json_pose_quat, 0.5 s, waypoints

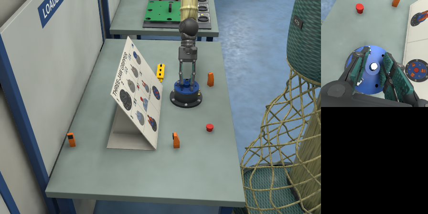R 532 -194 99, 11 57 -81, 98 -20 0, 31. Base. Camera 821 990 944, -11 -77 -63, -99 15 0
{"arm": {"position": [0.532, -0.194, 0.099], "rotation": [0.194, -0.736, -0.603, -0.237], "gripper": 0.031}, "base": [0.000, 0.000, 0.000]}

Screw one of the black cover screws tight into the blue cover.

{"arm": {"position": [0.532, -0.193, 0.099], "gripper": 0.046}}
